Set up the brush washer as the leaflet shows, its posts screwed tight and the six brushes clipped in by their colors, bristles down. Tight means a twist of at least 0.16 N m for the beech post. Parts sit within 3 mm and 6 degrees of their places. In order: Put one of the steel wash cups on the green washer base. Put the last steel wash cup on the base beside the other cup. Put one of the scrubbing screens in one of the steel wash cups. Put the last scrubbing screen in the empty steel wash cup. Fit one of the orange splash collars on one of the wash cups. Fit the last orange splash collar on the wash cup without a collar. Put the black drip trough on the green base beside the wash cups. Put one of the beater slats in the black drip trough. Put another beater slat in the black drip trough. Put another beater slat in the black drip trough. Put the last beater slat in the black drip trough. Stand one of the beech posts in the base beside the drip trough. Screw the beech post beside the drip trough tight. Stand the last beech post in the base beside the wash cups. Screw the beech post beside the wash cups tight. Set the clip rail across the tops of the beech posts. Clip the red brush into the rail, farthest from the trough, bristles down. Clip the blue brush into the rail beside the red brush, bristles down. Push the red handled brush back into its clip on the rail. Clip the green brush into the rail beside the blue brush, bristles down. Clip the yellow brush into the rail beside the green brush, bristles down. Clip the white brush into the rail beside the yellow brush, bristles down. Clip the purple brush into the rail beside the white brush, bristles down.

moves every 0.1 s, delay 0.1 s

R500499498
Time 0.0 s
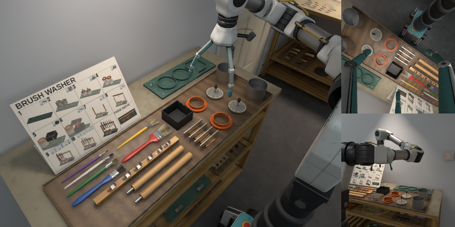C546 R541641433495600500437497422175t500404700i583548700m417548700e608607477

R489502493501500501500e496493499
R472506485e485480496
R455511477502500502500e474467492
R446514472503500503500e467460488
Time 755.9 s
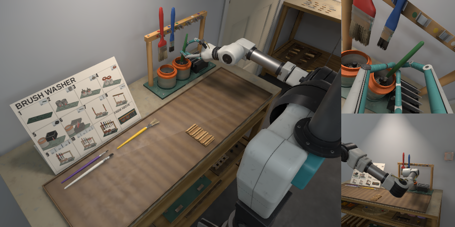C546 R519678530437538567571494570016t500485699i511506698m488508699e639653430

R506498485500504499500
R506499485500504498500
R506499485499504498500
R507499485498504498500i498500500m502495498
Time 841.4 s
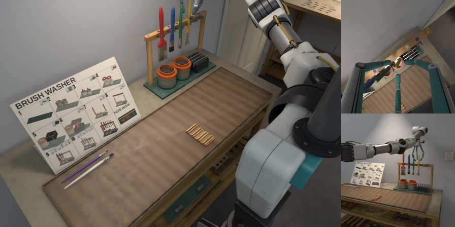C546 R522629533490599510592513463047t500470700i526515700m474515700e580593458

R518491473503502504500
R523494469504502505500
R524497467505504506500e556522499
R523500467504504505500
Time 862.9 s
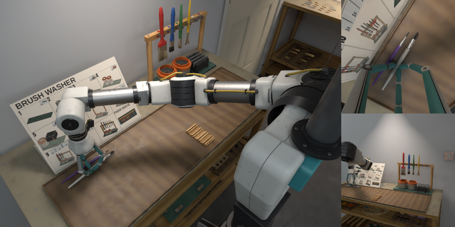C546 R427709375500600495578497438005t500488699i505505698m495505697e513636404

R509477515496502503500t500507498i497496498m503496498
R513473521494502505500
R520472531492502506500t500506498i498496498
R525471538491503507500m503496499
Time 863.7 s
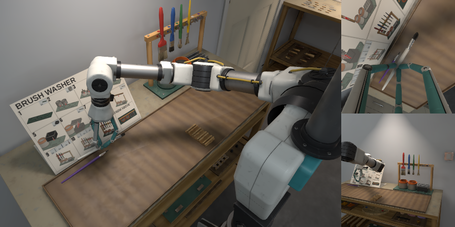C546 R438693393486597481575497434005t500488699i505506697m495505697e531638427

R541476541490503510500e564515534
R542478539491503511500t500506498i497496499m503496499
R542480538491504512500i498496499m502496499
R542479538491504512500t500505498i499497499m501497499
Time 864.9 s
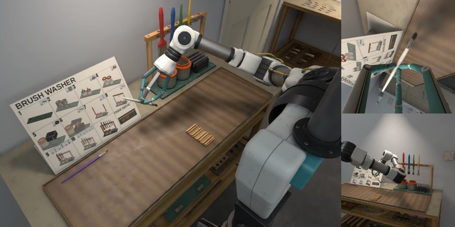C546 R474670432444574462563508423006t500488699i506506698m494506697e596647448

R538479541495507514500t500507498i495495498
R536479542495507514500e552500487
R534480544496508514500
R533480545496508514500t500506498i497496498m503496499
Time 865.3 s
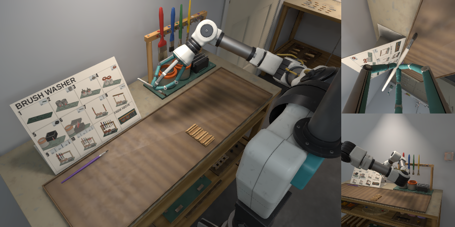C546 R486663446431562463555512417005t500488699i505506698m495505697e615646446

R533481546497508514500t500505499i498496499m502497500
R533481547497508514500i499497499m501497500
R532483549497509515500t500504499
R531485551497509515500t500503499i501498500m499498500
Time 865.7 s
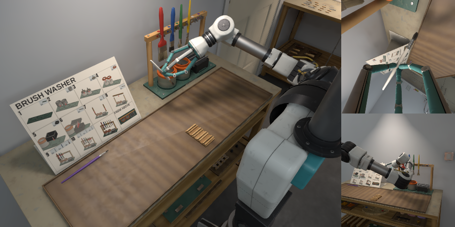C546 R496656462419549468545516412005t500488699i506506698m494505698e628646441

R530487553498509515500t500502499i502499500m498499500e513515485
R529488554498510515500m497499500
R528491553498511515500t500501500i503499501m497500501
R528493551498512516500t500502500i501498500m499499500
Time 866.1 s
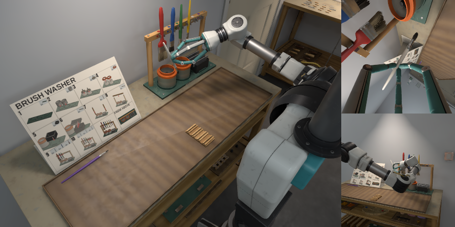C546 R505651480409534475533520408007t500489699i507506698m493505698e633649437

R528497547498512516500t500499501i503501501m498501501
R528501544497513517500m498501501
R494499489501498497500
Rt500499500
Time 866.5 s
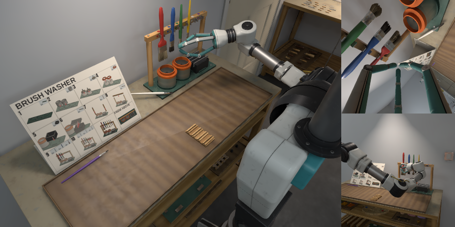C546 R513649496402517486517521404010t500489699i510506699m490506699e634655432

hold
hold
hold
hold
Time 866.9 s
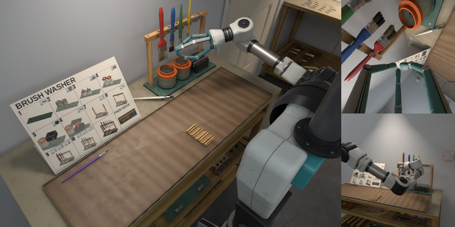C546 R509649488405526481525522406011t500488699i510506699m490506700e634652434

hold
hold
hold
hold
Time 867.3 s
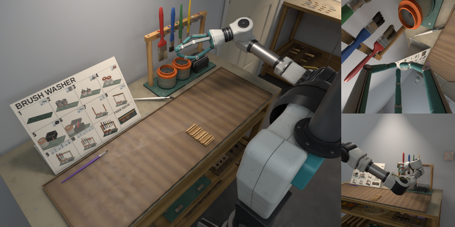C546 R509649489405526481525522406011t500488699i510506699m490506700e634652434

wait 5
R499501495500500498500
R497504493499500495500
R494509491499500492500
R490512492499500489500
R486516492499500486500
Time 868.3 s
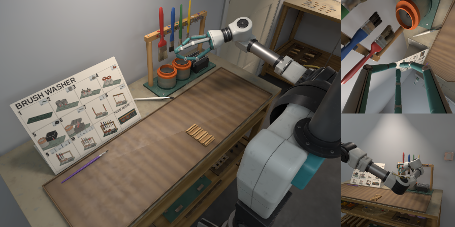C546 R508651487407530480526520406011t500488699i510506699m490506700e635650435

R482519492499500483500t500497500i503502500m497502500
R480522492499501480500t500494500i506503500m494503500
R479524492499502478500
R479525490499502477500
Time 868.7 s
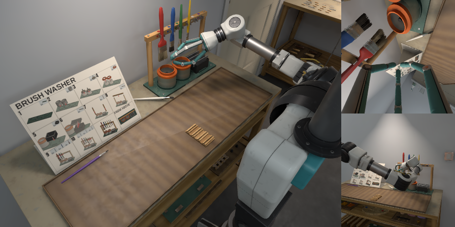C546 R503658485413545480529514405017t500485699i513507699m487508700e632645440

R479525487499503477500
R479524485499503477500
R479523484499503477500
R479523484500503477500
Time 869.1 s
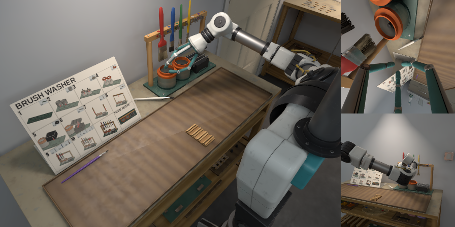C546 R496668482426565481529506404024t500482699i516509699m484509700e623640446

R479524485500504477500
R478524487500504477500
R478525489500505477500
R477525492501505477500
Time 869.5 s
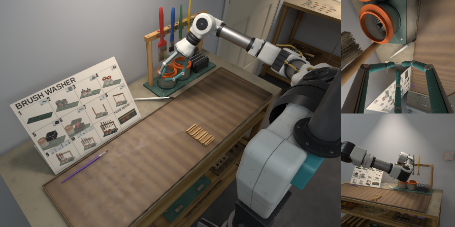C546 R491678478444581483526498403024t500482699i516509699m484509700e610638450

R477526493501506477500
R478525495502506478500
R479524496503507478500
R480521497503507478500
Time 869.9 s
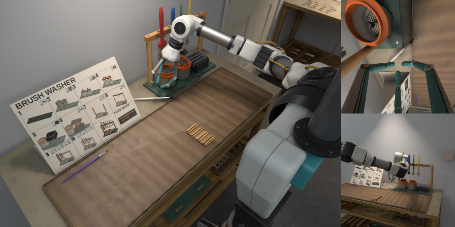C546 R484688476465593486519493402024t500482699i516509699m484509700e592636453

R482518497504508478500
R485514497504508479500
R487512497505507481500
R489511497504506484500
